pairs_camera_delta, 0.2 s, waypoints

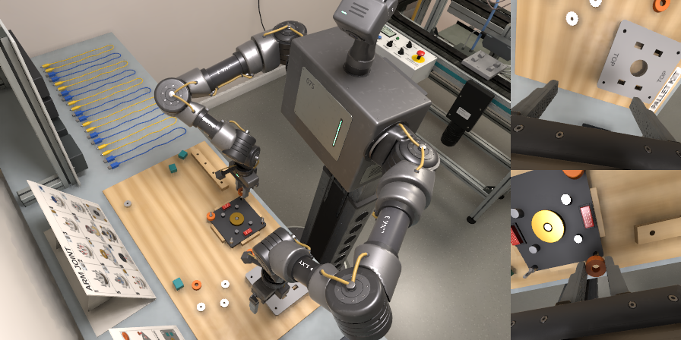R -46 73 1426, -7 62 79, -61 -65 45, 28. L 39 345 1126, -7 61 79, 73 -51 46, 110. Base. Camera 1250, 7 -62 -79

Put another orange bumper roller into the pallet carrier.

R: position x=-1 y=+4 z=+4 rotation rx=+0.1 ry=-0.1 rz=+0.1 grip=-28 | L: position x=+0 y=+0 z=+0 | base forward=+0 left=+0 turn_left=+0.0
